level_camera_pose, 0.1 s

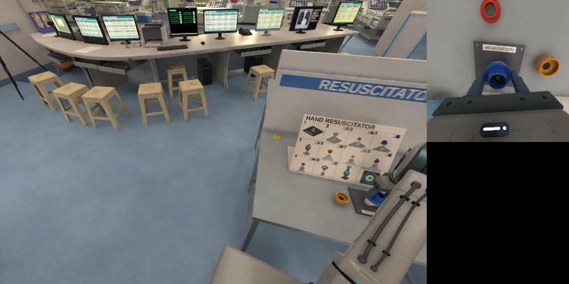R 703 672 359, 0 100 1, -100 0 9, 57. Base. Camera 736, 0 69 72, 100 0 0
R676668340500600501400500509057 B500500500

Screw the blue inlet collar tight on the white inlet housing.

R676669339500600500407500537046
